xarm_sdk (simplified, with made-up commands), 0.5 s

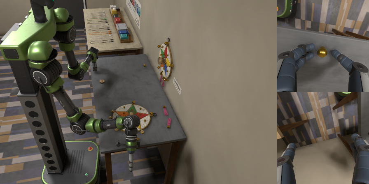R 520 -449 973, 0 0 -100, 0 100 0, 126, tips 0 -75 146, 12 74 147, -12 74 147. L 184 679 823, 0 0 -100, -25 97 0, 40, tips 0 29 145, 12 -27 147, -12 -28 146. Base. Camera 487 -1216 2110, 6 76 -64, 100 -4 4
right.set_servo_cartesian([520.2, -449.2, 972.8, 180.0, -0.3, 179.7])
right.set_gripper_position(850)
right.move_thumb(0.0, -74.9, 145.6)
right.move_index(11.5, 73.7, 146.7)
right.move_middle(-11.5, 73.7, 146.7)
left.set_servo_cartesian([183.9, 678.7, 823.1, -179.8, -0.2, -165.8])
left.set_gripper_position(269)
left.move_thumb(0.0, 29.4, 145.1)
left.move_index(11.5, -27.2, 146.5)
left.move_middle(-11.5, -28.1, 146.3)
base.move(0.0, 0.0, 0.0)

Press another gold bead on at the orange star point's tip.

right.set_servo_cartesian([520.2, -449.1, 972.9, 179.9, -0.3, 179.7])
right.move_thumb(0.0, -74.8, 145.6)
right.move_index(11.5, 73.6, 146.8)
right.move_middle(-11.5, 73.6, 146.8)
left.set_gripper_position(177)
left.move_thumb(0.0, 22.9, 145.6)
left.move_index(11.5, -19.3, 146.3)
left.move_middle(-11.5, -20.6, 146.1)
